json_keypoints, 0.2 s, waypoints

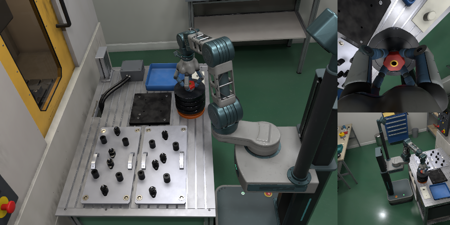R 383 -335 172, 0 0 -100, -99 11 0, 48, tips 0 -31 157, 32 0 157, 0 36 157, -35 0 157. Base. Camera 304 899 1203, 11 -70 -70, -99 -7 -9
{"arm": {"points": [382.8, -335.5, 292.5, 416.7, -338.8, 172.5, 349.1, -331.4, 172.5], "thumb": [0.0, -31.4, 156.6], "index": [32.2, 0.0, 156.8], "middle": [0.0, 35.6, 156.5], "ring": [-34.7, 0.0, 157.1]}, "base": [0.0, 0.0, 0.000]}

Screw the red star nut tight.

{"arm": {"points": [383.0, -335.2, 292.3, 409.3, -338.4, 172.3, 356.8, -331.3, 172.3], "thumb": [0.0, -24.5, 154.2], "index": [21.3, 0.5, 152.3], "middle": [-2.0, 22.6, 151.5], "ring": [-21.6, 0.5, 152.1]}}
